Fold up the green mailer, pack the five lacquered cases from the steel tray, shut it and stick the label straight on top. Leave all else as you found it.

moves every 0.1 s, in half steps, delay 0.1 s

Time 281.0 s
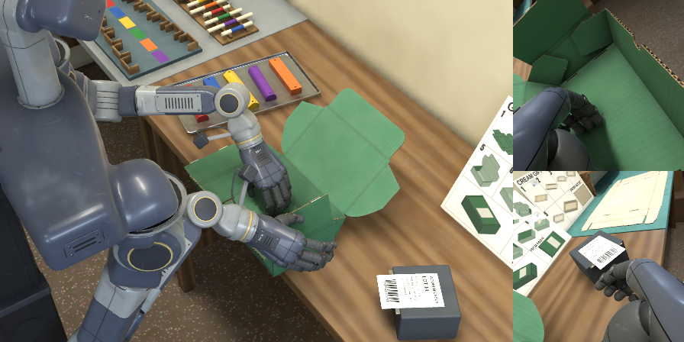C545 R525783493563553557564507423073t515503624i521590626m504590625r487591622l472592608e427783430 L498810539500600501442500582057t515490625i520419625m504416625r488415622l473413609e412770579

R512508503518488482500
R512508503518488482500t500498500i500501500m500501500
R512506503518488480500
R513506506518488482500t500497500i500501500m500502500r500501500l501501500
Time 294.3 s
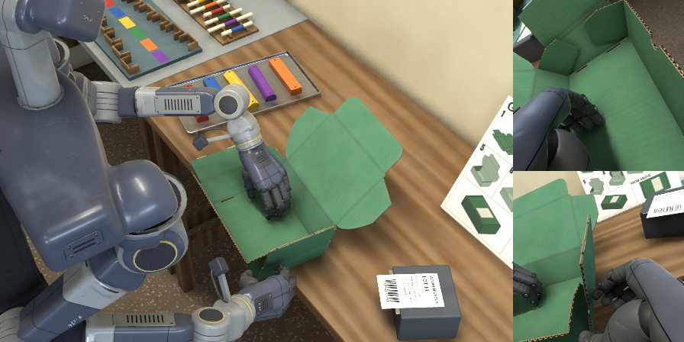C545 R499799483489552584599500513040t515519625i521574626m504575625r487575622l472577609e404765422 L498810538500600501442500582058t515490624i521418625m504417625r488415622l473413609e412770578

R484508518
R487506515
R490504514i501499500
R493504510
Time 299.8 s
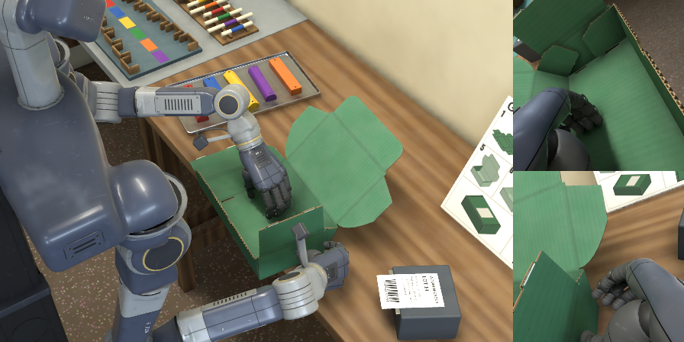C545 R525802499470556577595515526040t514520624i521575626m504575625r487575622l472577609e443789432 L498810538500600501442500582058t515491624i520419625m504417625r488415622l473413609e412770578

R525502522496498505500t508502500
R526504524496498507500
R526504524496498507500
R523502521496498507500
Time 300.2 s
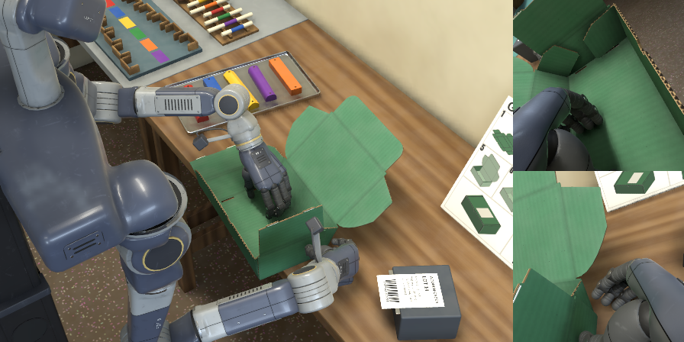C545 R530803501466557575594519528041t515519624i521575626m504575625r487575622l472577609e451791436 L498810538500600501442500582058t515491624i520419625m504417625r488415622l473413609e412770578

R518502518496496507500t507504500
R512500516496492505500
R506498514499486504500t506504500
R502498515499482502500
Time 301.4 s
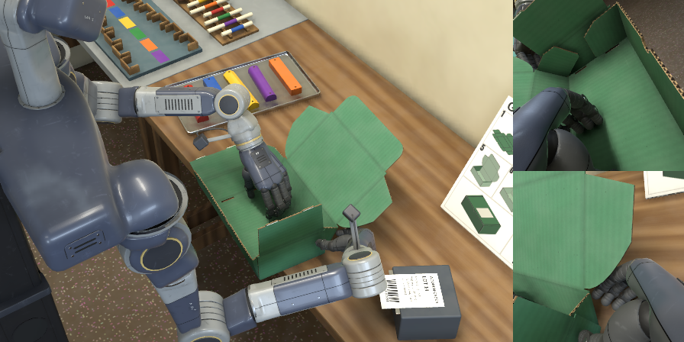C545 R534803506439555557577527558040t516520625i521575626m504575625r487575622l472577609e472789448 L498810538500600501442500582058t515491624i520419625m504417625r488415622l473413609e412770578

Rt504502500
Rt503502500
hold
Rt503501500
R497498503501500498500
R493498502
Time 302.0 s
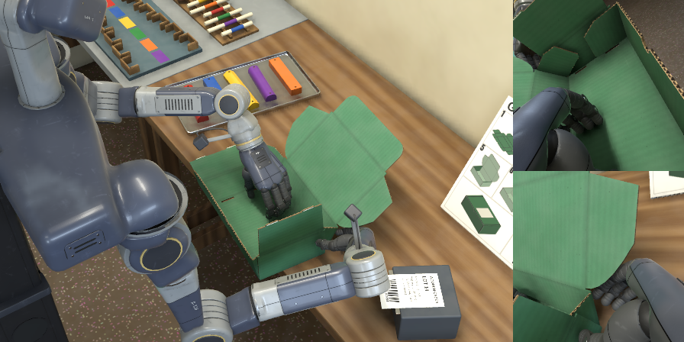C545 R534803506437555555576527560039t516520625i521575626m504575625r487575622l472577609e473789448 L498810538500600501442500582058t515491624i520419625m504417625r488415622l473413609e412770578

R489498501503498497500t502500500
R485498500504496495500
R484498498504496493500
R482496497506496493500t502497500
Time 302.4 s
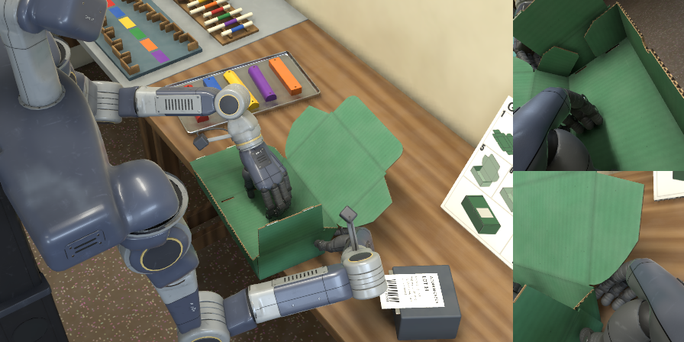C545 R532803506438556555575523562038t516522624i521575626m504575625r487575622l472577609e472789448 L498810538500600500442500582058t515491624i520419625m504417625r488415622l473413609e412770578

R482496497506496493500i500498499
R482496497508496492500t502496500
R482496497508498492500
R484496498508498494500i500497500
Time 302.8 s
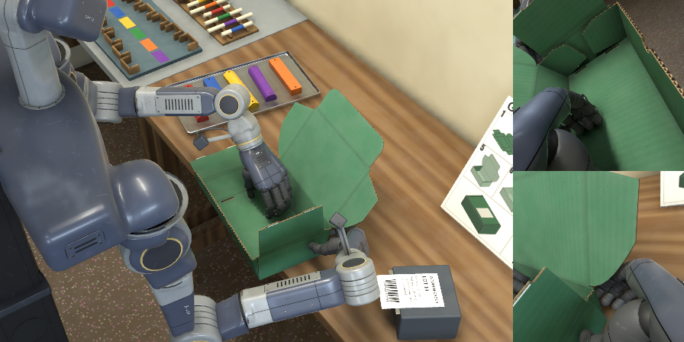C545 R529802504440557556575515565040t515520624i521576625m504575625r487575622l472577609e469790446 L498810538500600500442500582058t515491624i520419625m504417625r488415622l473413609e412770578

R486496498507498496500
R489496501505498497500t501503500i500498500m500498500r500495500l500495500
R493498502t501508499i500496499m500497499
Rt501513498i500494499m500496499
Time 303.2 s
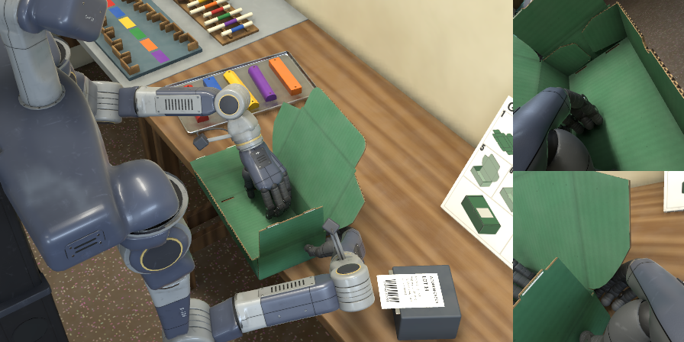C545 R528802504441557557574510566040t514520624i521576625m504574625r487573622l472574609e466791444 L498810538500600500442500582058t515491624i520419625m504417625r488415622l473413609e412770578

Rt501511498m500497499
Rt502508500i500495500r500498500l500499500
Rt503503500i500496500r500498500l500498500
R497500503501502498500t503500501i500498500r500498500
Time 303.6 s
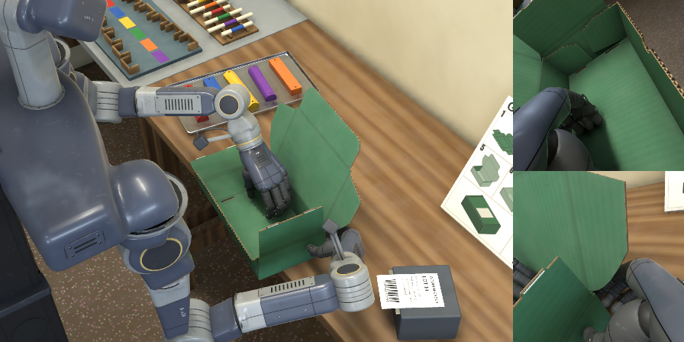C545 R527802503441557557574510566033t513525623i521574625m504572625r487570622l472572609e466791444 L498810538500600500442500582058t515491624i520419625m504417625r488415622l473413609e412770578

R495500503501508498500t503499500m500499500
R493500502502512499500t502499500i500499499
R494500500502520499500t502498500
R496500499501526498500t503498501
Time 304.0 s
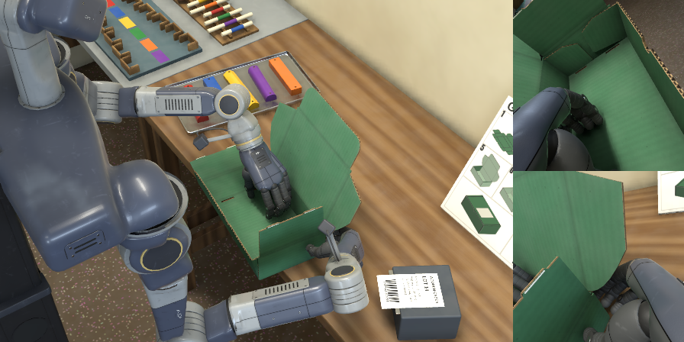C545 R528801503444557560577509563034t512524623i521574625m504572625r487568622l472570609e463791443 L498810538500600500442500582058t515491624i520419625m504417624r488415622l473413609e412770578

R497500497501532498500r500499500
R497500497502534499500t503497501i500500501m500502500r500507500l500507500
R495500496502536499500t504496501i500501501m500503500r500507500
R493500496501536496500t504495501
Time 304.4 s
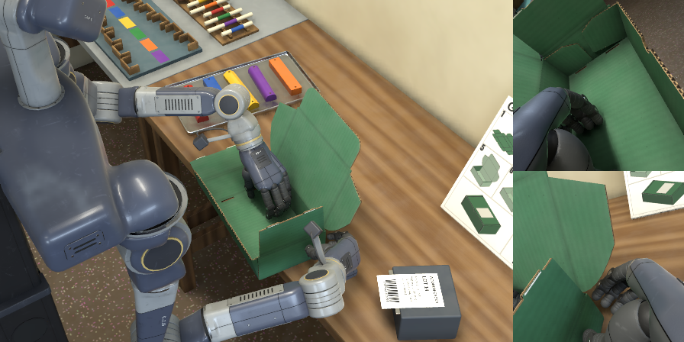C545 R528801502462557572590507542036t512522624i521574625m504572625r487571622l472573609e453791438 L498810538500600501442500582058t515491624i520419625m504417625r488415622l473413609e412770578

R490498497503528488500t505495501
R486496498505518481500
R480492498507512475500t505494501
R474488497508506471500t506493501
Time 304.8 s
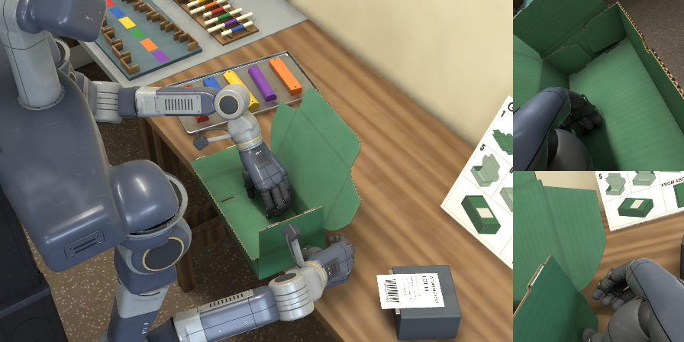C545 R528801500482559579597496525036t513523624i521574625m504574625r487575622l472577609e441788430 L498810538500600500442500582058t515491624i520419625m504417624r488415622l473413609e412770578

R472486496507502469500t506491501
R476486497507500469500t507490501
R483486501504496470500
R486488506500490469500t508491501
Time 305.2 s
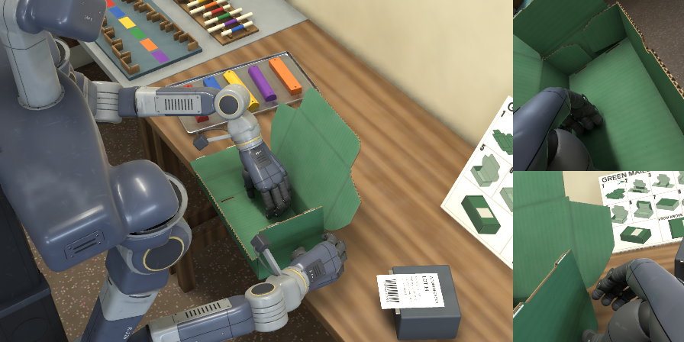C545 R524798498495558581594476523037t513522624i521574625m504574625r487575622l472577609e430784424 L498810538500600501442500582058t515491624i520419625m504417625r488415622l473413609e412770578

R487490509501486467500t508491501
R487492509502486471500t509492501
R492494508501492482500
hold
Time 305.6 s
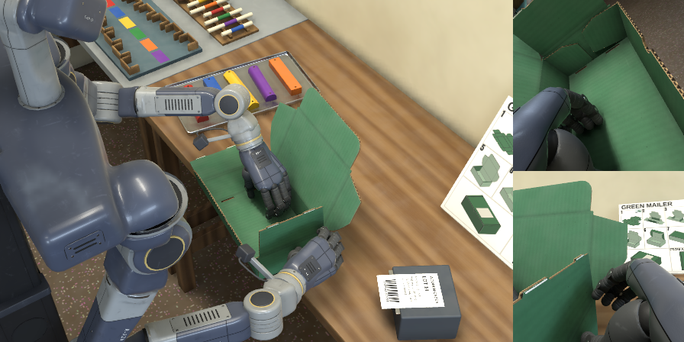C545 R523796498503559581583453531040t513519624i521574625m504574625r487575622l472577609e429782422 L498810538500600501442500582058t515491624i520419625m504417624r488415622l473413609e412770578

Rt509493501
Rt509494501
R494500507502498501500
R492498508501492490500t510494501
R487494509500484477500t510494501
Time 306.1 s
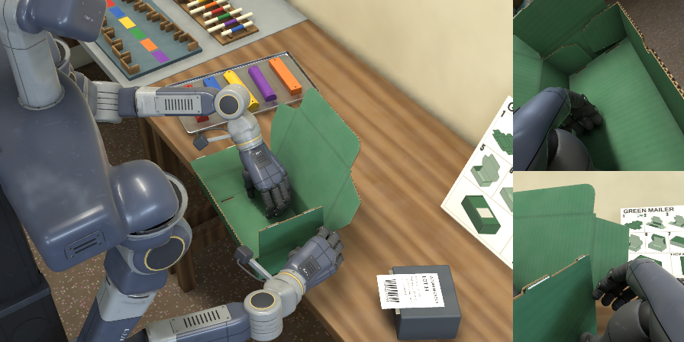C545 R523796498504559581582452531041t514518624i521574625m504574625r487575622l472577609e428782422 L498810538500600501442500582058t515491624i520419625m504417624r488415622l473413609e412770578

R484494512499478475500
R485494515496474476500t508496500i501500500
R485496515496472478500t508497500
R485496515496472478500t506498500
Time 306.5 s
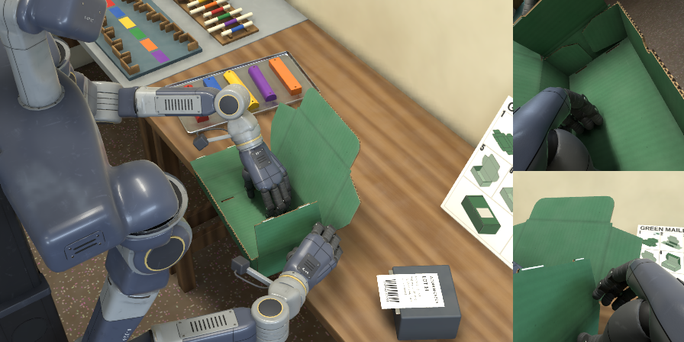C545 R521795499503560580567439543044t517516625i520575625m504574625r487575622l472577609e431784423 L498810538500600501442500582059t515492624i520419625m504417624r488415622l473413609e412770578

R484496514496472478500t505500500
R484498514494472477500t504501500i502498500
R486500513491470479500t504502500
R486500513490470483500t503503500
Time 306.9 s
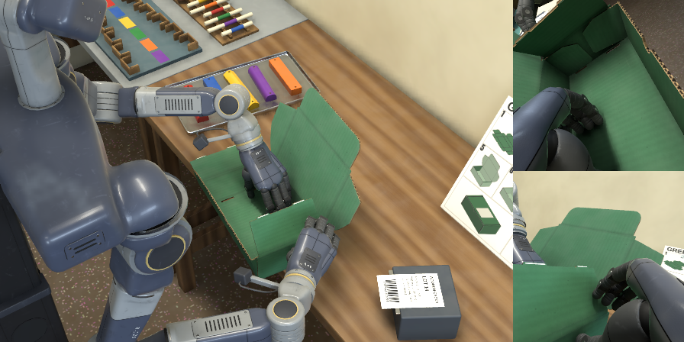C545 R519794500499563578546432556045t518515625i521576625m504574625r487575622l472577609e437787427 L498810538500600501442500582059t515492624i520419625m504417624r488415622l473413609e412770578

R488500511488470484500
R489502509488468484500t502503499
R489502509488468482500t502503499
R487500509488470482500t502503499i500497499
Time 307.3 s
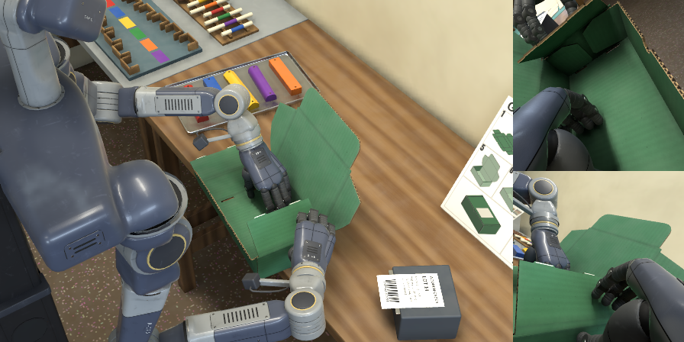C545 R517794501491570571523432570043t517517625i522575625m504574625r487575622l472577609e446790432 L498810538500600500442500582059t515492624i520419625m504417625r488415622l473413609e412770578

R488500507488472482500t501503500
R488502505487474480500i500498500
R488504505487474480500t501504500
R486506506485474479500
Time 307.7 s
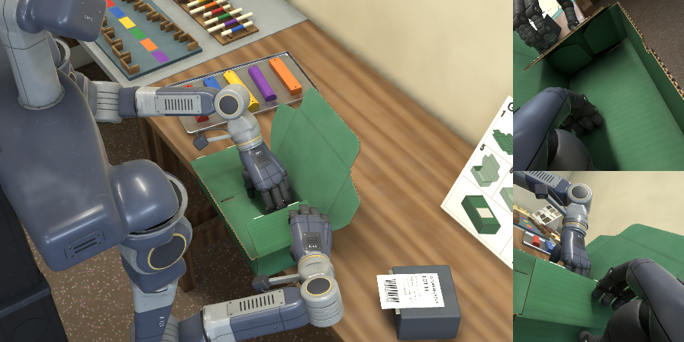C545 R515794501488577563499437577041t517518624i521574625m504574625r487575622l472577609e453791438 L498810538500600500442500582059t515492624i520419625m504417624r488415622l473413609e412770578

R486508506486476477500t501503500
R486510504488478478500
R489512503488482478500i500498500
R489514503489488480500
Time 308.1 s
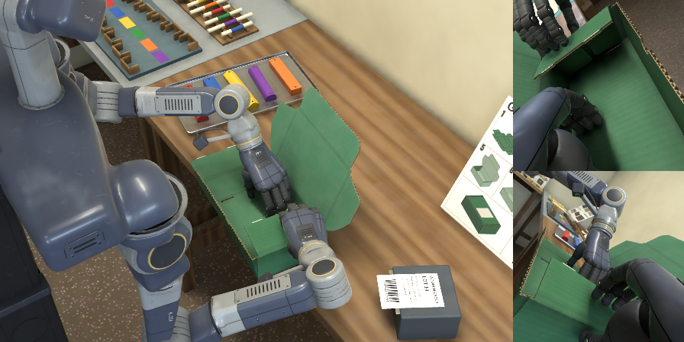C545 R513795502491584553475447581040t515519624i521574625m504574625r487575622l472577609e458791442 L498810538500600501442500582059t515492624i520419625m504417624r488415622l473413609e412770578

R491512504492490485500t501502500
R491512502494492490500i500498500
R493510502496496493500
hold
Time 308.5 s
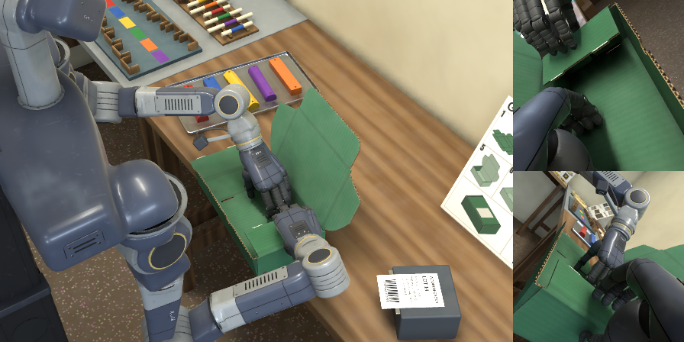C545 R512797502498588548464455582040t515519624i521575626m504574625r487575622l472577609e458791442 L498810538500600501442500582059t515492624i520419625m504417624r488415622l473413609e412770578

hold
R497508503498498499500
R497510503497498497500
R497512503493498494500
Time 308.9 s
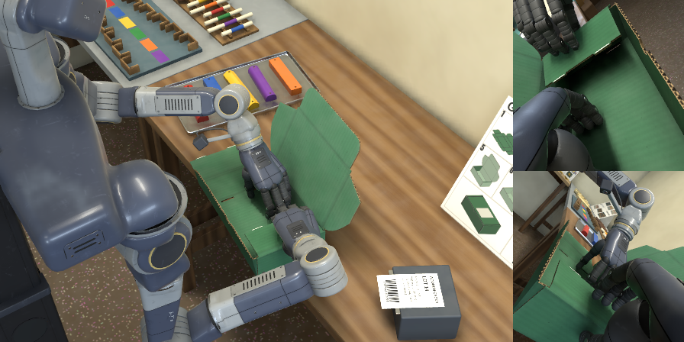C545 R511797502499588547462456582040t515519624i521575626m504574625r487575622l472577609e458791441 L498810538500600501442500582059t515492624i520419625m504417624r488415622l473413609e412770578

R497516503491498493500t501502500i501498499
R495518503490498491500
R495518503488498490500
R495516503486498490500
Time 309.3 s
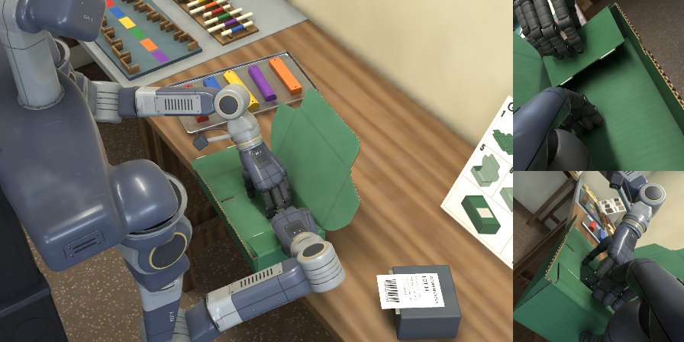C545 R511800502504591542459463583040t515519624i521574625m504574625r487575622l472577609e457791440 L498810538500600501442500582059t515491624i520419625m504417625r488415622l473413609e412770578

R496516505484498489500
R496516505484498489500t500502500i500499501
R499514504486496490500
R499512502490498493500t500503500
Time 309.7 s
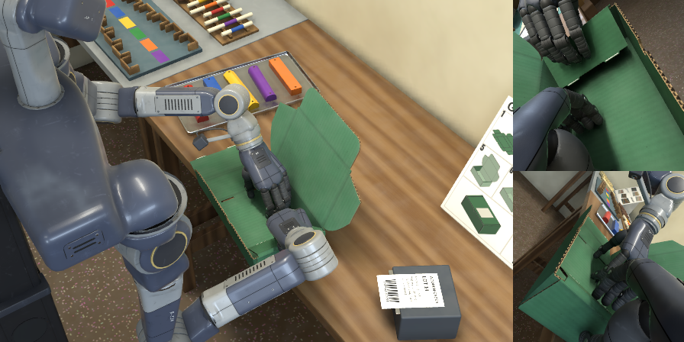C545 R511802502510594533456475586040t515519624i521574625m504574625r487575622l472577609e457791440 L498810538500600501442500582059t515491624i520419625m504417625r488415622l473413609e412770578

R501508502491500493500t500502500i500499500m500497500r500497500l500497500
R502508501t500508499i500496499m500499500r500494500l500494500
R503506497496500499500t501515497i500492498m500497499
R504506495496500501500t502521495i500489498m500497499
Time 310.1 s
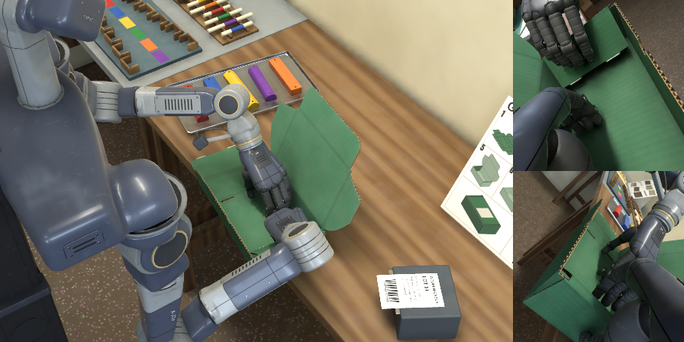C545 R511804502514595527454482587039t515519625i521574625m504573625r487572622l472574609e457791440 L498810538500600501442500582059t515491624i520419625m504416625r488415622l473413609e412770578

R503506497496500501500
R503504497496500501500i499489498m500496500r500498500l501498500
R503504497496500501500t502515497i499489498r500497500
R503504497496500501500t502514497i499489498m500497500l500497500
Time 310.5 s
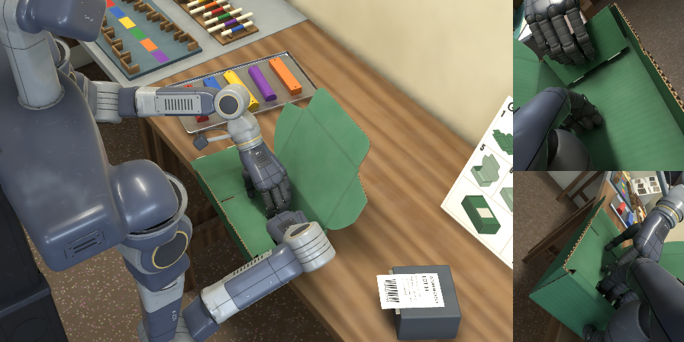C545 R511805500514596524454485587027t515528623i521570625m504570624r487569622l472571609e457791441 L498810538500600500442500582059t515491624i520419625m504417625r488415622l473413609e412770578

R501504496494500500500i500489498m500496499r500498500
R501504496t503513497i500488497m500495499r500497500l500497500
R504504495496500499500i500487497
R504504495496500499500t503512497m501495499l500497500
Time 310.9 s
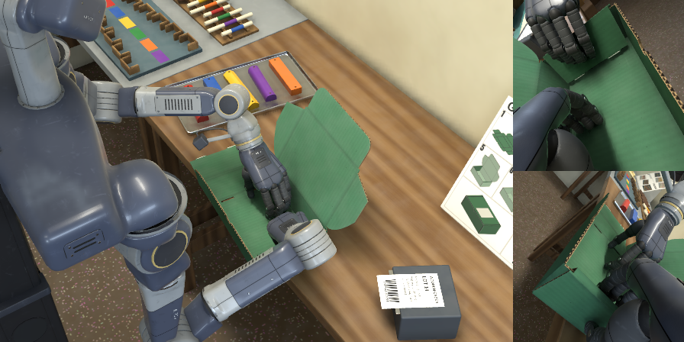C545 R512805499514597521454488588021t514532623i521568625m504567624r487566622l472568609e458791441 L498810538500600500442500582059t515491624i520419625m504417625r488415622l473413609e412770578

R504504495t503512497i499487497m501495499r500496499
R504504495498500501500i499486497m500494499l500498500
hold
hold
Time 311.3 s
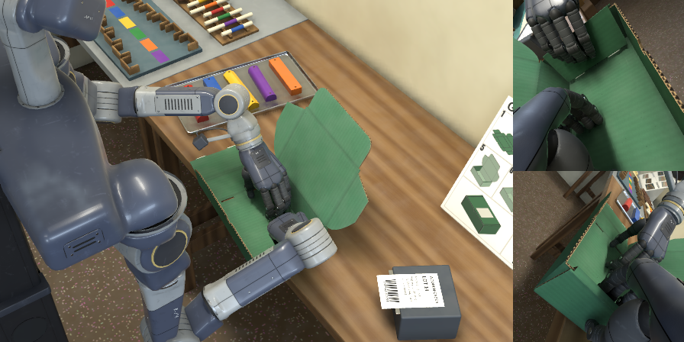C545 R512805499514597519453489588018t515534623i521567625m504566625r487564622l472565609e459791442 L498810538500600500442500582059t515491624i520418625m504416625r488415622l473413609e412770578

hold
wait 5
Rt505521492i499481493m501492496r501495498
Rt506529487i499477491m501489495r501494498
R501504496t506529486
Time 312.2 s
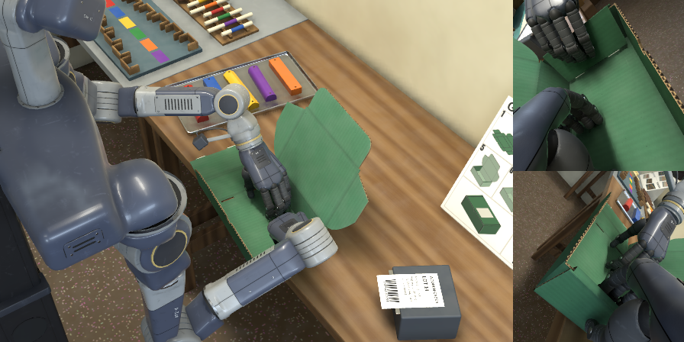C545 R512805499514597519453490588016t515534623i520566625m504565624r487563621l472564609e459791442 L498810538500600500442500582059t515491624i520418625m504416625r488415622l473413609e412770578

Rt506530486i500476490m500488495l500498500
hold
Rt506529487
Rm501489496
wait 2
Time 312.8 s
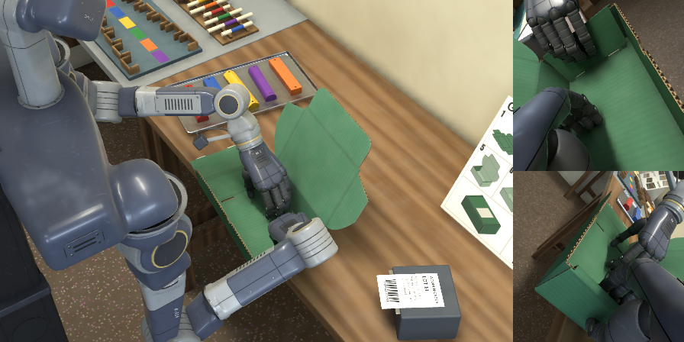C545 R512805499514597519453490588013t515536622i522565625m504564624r488563621l472562609e459791442 L498810538500600500443500582059t515491624i521418625m504416625r488415622l473413609e412770578

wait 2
R498502501t503515495i499488497m500494498r500497499
R496502505501500498500t499500500i500499500m500499500r500499500
R495496511507500490500t500499500i500502500m500502500r500502500l500502500
R495494517516500482500t500499500i500503500m500503500r500504500l500503500
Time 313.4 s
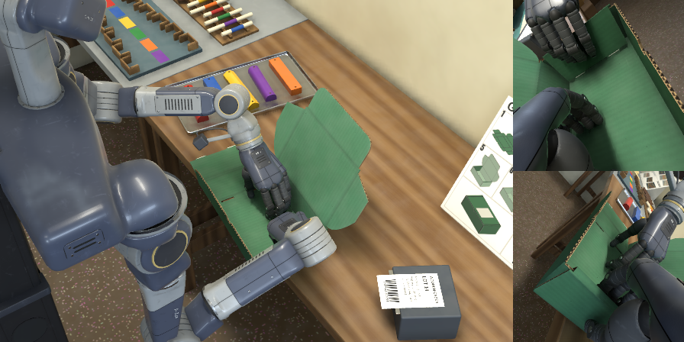C545 R512805499516597519453490588018t515532623i522565625m504564625r488562621l472562609e459791442 L498810538500600501443500582059t515491624i520419625m504417625r488415622l473413609e412770578

R500494516518498474500t500500499i500504500m500504500r500505500l500505500
R504496514518498472500m500503500
R507498510519500470500t498506498m500501500r500502500
R508498508517500468500m500499500
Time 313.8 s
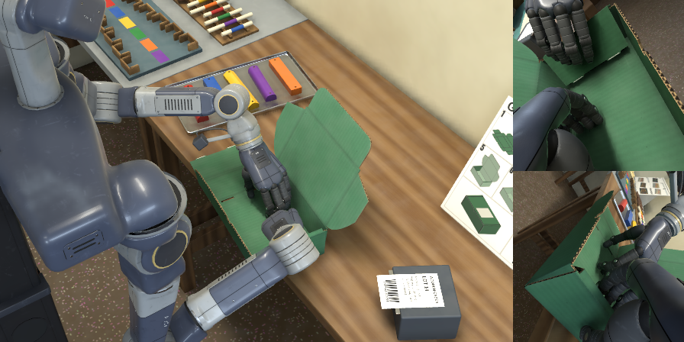C545 R512804502531591529451489586029t517525624i522570626m504568625r488567621l472567609e452791435 L498810538500600501442500582059t515491624i520419625m504417625r488415622l473413609e412770578

R510498509517498468500t497509497i500499499m500499500
R511498512519498470500t497510497
R512500510519498470500t496512497
R512502510517500469500t497504500i498500500m500501501l500502500e474486461
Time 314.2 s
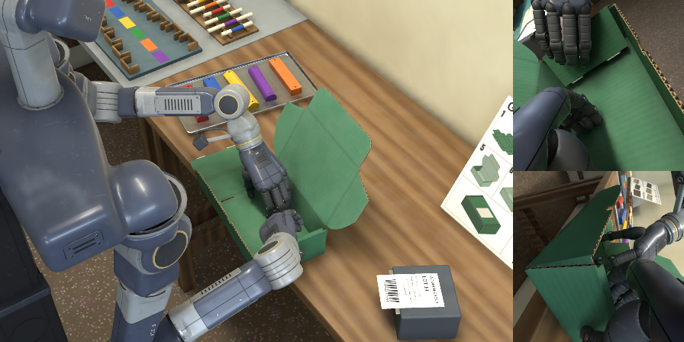C545 R515803503552575541448490585029t517525623i523571625m504567624r487568621l472567609e444789427 L498810538500600501442500582059t515491624i520419625m504417625r488415622l473413609e412770578

R510506509512500480500t499508499i498496500m500499500r500497500l500499500e487490473
R504508507t501515497i499491499m500497499l500499500
R503510505t502518495i500490498m500496498
R502514507t502516496i500493498m500497499
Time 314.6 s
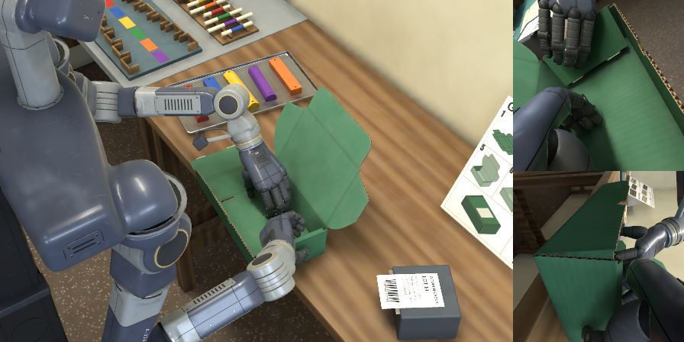C545 R517804504560566545447491584026t515526624i521568625m504566624r488565621l472567609e440786421 L498810538500600501442500582059t515491624i520419625m504417625r488415622l473413609e412770578

R500514508t503510498i500498499m500499500r500499500l500499500
R499516510t503505499i500501500m500501501
R499518510t504503500i500503501m500502501
R500516508t504502500i500503501m500502501
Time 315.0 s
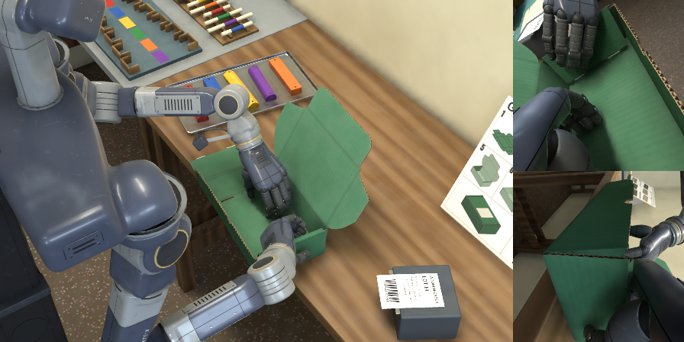C545 R517806504560566545447491584024t514527623i521567624m504565624r488564621l472566609e440786421 L498810538500600501442500582059t515492624i520419625m504417625r488415622l473413609e412770578

R500514506t503502501m500502501
R501514504t502502500i500501500
R501514504
Rt501503499
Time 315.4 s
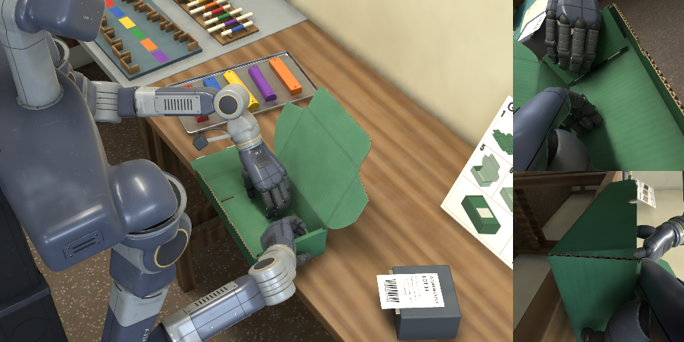C545 R517808504559566545447490584030t515523624i521570625m504567625r488564621l472566609e440786421 L498810538500600501442500582059t515491624i520419625m504416625r488415622l473413609e412770578

Rt501503500
hold
Rt502507499i500499500
Rt502506499
Rt502505499
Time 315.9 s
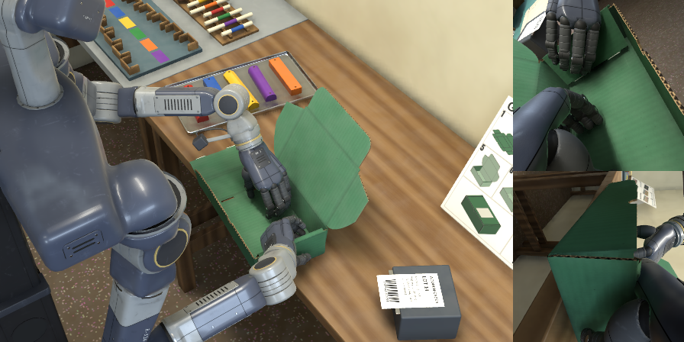C545 R517808504559567545447490584031t515523625i521570625m504567625r488564621l472566609e440787421 L498810538500600501442500582059t515491624i520419625m504416625r488415622l473413609e412770578

hold
Rt501503500i500500501
R501512502
R501516502t501503500
R501518502i500499499m500501500
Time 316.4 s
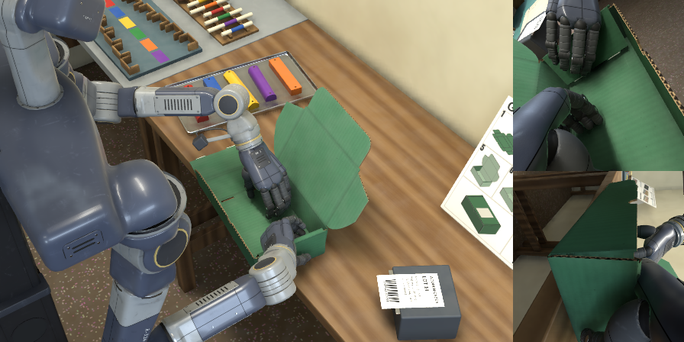C545 R517808505559567545447490584031t514522625i521571626m504567625r488564621l472566609e440787421 L498810538500600501442500582059t515491624i520419625m504416625r488415622l473413609e412770578

R503520503
R503522503t501503499
R503524503
hold
